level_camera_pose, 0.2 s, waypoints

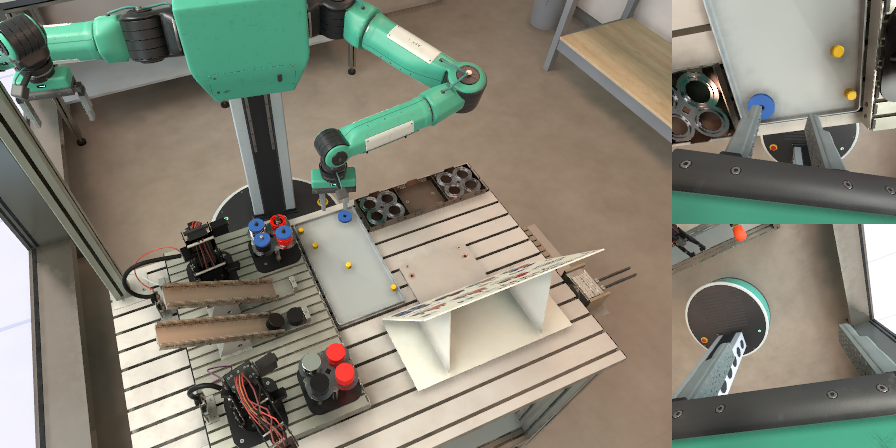R -644 757 922, -1 100 1, -98 -1 -21, 110. L -19 1028 879, 0 100 0, -100 0 -5, 46. Base. Camera 1926, -1 78 62, 100 1 0
R339689480499600501402499479110 L495757470500600500400500495046 B500500500

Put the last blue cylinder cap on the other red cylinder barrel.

L500764474500600500401500510046
